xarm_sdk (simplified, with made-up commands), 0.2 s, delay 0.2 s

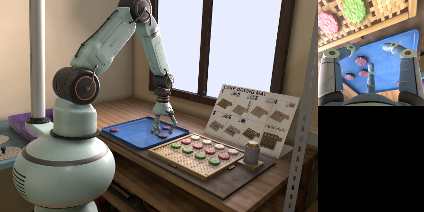R 441 35 878, 0 0 -100, -64 76 0, 61, tips 0 -38 147, 33 19 147, -33 19 146. Base. Camera -440 -858 1349, 67 70 -26, 73 -69 2
arm.set_servo_cartesian([440.6, 35.4, 878.2, 179.9, -0.2, -139.9])
arm.set_gripper_position(364)
arm.move_thumb(0.0, -38.5, 146.5)
arm.move_index(33.1, 19.2, 146.6)
arm.move_middle(-33.4, 19.4, 146.3)
base.move(0.0, 0.0, 0.0)

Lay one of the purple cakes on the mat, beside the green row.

arm.set_servo_cartesian([440.2, 82.0, 861.2, 179.6, 0.1, -139.8])
arm.set_gripper_position(368)
arm.move_thumb(0.0, -38.9, 146.6)
arm.move_index(33.2, 19.2, 146.2)
arm.move_middle(-33.4, 19.5, 146.3)
